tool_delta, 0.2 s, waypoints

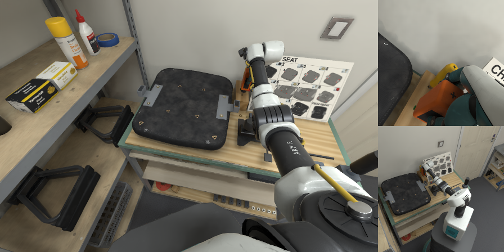R 306 484 700, -5 100 3, 20 -2 98, 36, tips 16 19 124, 24 70 125, 7 70 126, -10 43 55, -22 42 51. Base. Head -20 50. Camera 677, 0 78 63, 100 0 0

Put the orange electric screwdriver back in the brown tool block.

R499500500500500500499t500498500i500501500m500501500r500499501l500500500 B500500500
